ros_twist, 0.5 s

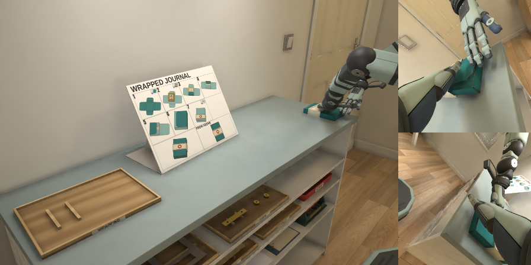R 497 -108 881, -6 0 -100, 2 100 0, 25, tips 47 87 63, 23 121 81, 3 128 86, -15 122 82. L 554 25 864, 5 -23 -97, -66 73 -21, 25, tips 47 -87 62, 22 -120 81, 4 -129 86, -15 -122 81. Base. Camera -64 1372 1397, 68 -61 -40, -67 -75 0

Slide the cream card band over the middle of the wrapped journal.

right_twist: {linear: {x: -0.028, y: 0.009, z: -0.020}, angular: {x: 0.00, y: 0.04, z: -0.05}}
right_gripper: {position: 0.025}
right_thumb: {thumb_x: 0.000, thumb_y: 0.000, thumb_z: 0.000}
right_index: {index_x: 0.000, index_y: 0.000, index_z: 0.000}
right_middle: {middle_x: -0.001, middle_y: 0.003, middle_z: -0.002}
right_ring: {ring_x: 0.000, ring_y: 0.000, ring_z: 0.000}
left_twist: {linear: {x: 0.000, y: 0.000, z: 0.000}, angular: {x: 0.00, y: 0.00, z: 0.00}}
left_gripper: {position: 0.010}
left_thumb: {thumb_x: 0.000, thumb_y: 0.000, thumb_z: 0.000}
left_index: {index_x: 0.000, index_y: 0.000, index_z: 0.000}
left_middle: {middle_x: 0.000, middle_y: 0.000, middle_z: 0.000}
left_ring: {ring_x: -0.002, ring_y: -0.002, ring_z: -0.003}
cmd_vel: {linear: {x: 0.000, y: 0.000}, angular: {z: 0.000}}
